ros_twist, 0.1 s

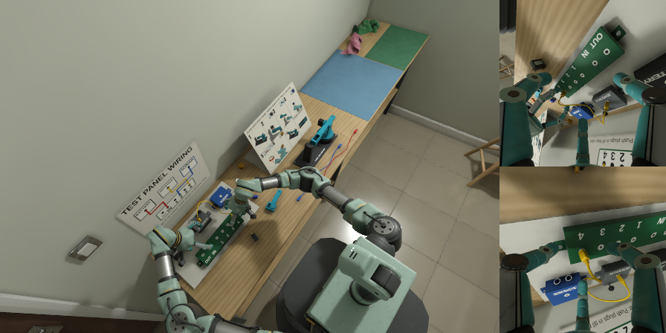R 592 -11 892, 18 29 -94, 49 80 34, 82, tips 0 -49 147, 42 24 147, -42 24 147. L 599 183 973, -12 -39 -92, 28 87 -40, 104, tips 0 60 147, 52 -30 147, -52 -30 146. Base. Camera 142 212 2069, 41 -34 -85, -75 -65 -10

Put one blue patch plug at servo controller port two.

right_twist: {linear: {x: -0.033, y: -0.044, z: 0.136}, angular: {x: 0.00, y: -0.01, z: 0.08}}
right_gripper: {position: 0.082}
right_thumb: {thumb_x: 0.000, thumb_y: 0.000, thumb_z: 0.000}
right_index: {index_x: 0.000, index_y: 0.000, index_z: 0.000}
right_middle: {middle_x: 0.000, middle_y: 0.000, middle_z: 0.000}
left_twist: {linear: {x: 0.000, y: 0.000, z: 0.000}, angular: {x: 0.00, y: 0.00, z: 0.00}}
left_gripper: {position: 0.104}
left_thumb: {thumb_x: 0.000, thumb_y: 0.000, thumb_z: 0.000}
left_index: {index_x: 0.000, index_y: 0.000, index_z: 0.000}
left_middle: {middle_x: 0.000, middle_y: 0.000, middle_z: 0.000}
cmd_vel: {linear: {x: 0.000, y: 0.000}, angular: {z: 0.00}}
